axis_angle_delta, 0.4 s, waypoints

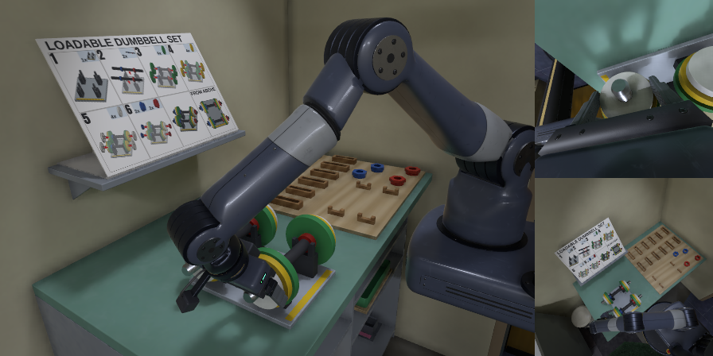R 362 350 81, 1 -57 -82, 100 -1 1, 88. Base. Camera 28 791 517, 53 -76 -37, -83 -56 -3

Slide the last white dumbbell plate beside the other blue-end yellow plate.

position: 0.0 -0.5 0.1; rotation: -0.93 0.24 -0.28 0.1; gripper: 7.8
base: 0.0 0.0 0.0
